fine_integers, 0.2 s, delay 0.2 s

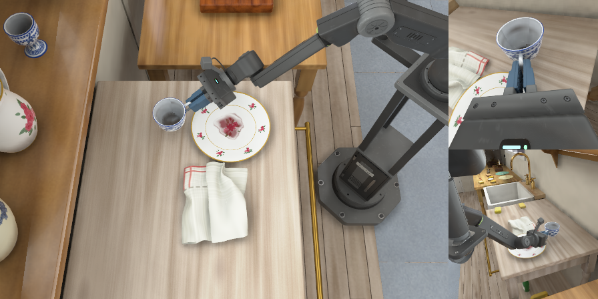R 549 -425 77, 92 -23 -32, -24 -97 0, 6. Camera 862 46 1039, -27 -30 -92, -72 70 -2
54856,-42504,7741,24240,-2961,17410,588

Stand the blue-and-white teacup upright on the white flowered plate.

50971,-39533,7733,24686,-2025,17732,0
